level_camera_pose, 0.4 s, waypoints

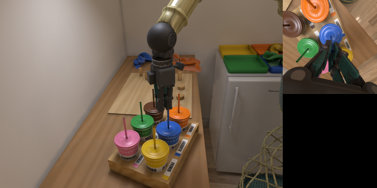R 46 396 612, 0 100 0, 26 0 -97, 5. Camera 1438, -4 49 87, 100 8 0
R511599403500600500526500403005

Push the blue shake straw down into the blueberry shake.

R511602403500600500526500403000
